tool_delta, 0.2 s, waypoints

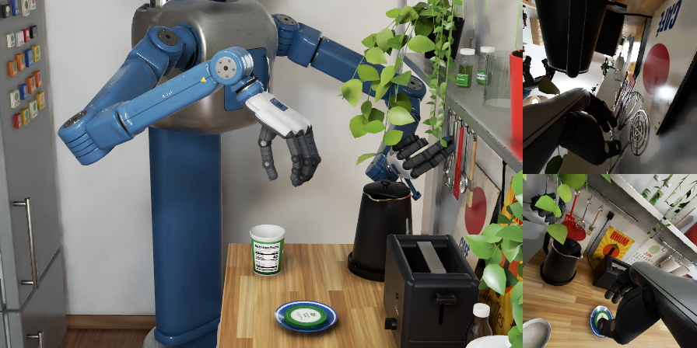R 62 544 1671, 1 100 0, 94 -1 -35, 46, tips 21 33 177, 30 100 178, 6 100 177, -17 101 173, -40 104 155. L 495 551 1955, 70 -65 -31, 41 0 91, 28, tips 22 -42 177, 34 -91 178, 9 -91 178, -14 -57 94, -30 -55 85. Camera 850, 0 31 95, 100 -1 0

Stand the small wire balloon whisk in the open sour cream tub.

R500500500500500500499t500500500i500500499m500500500r500500500l500501500 L507500508500501500501t500500500i500500500m500500500r500500500l501500500
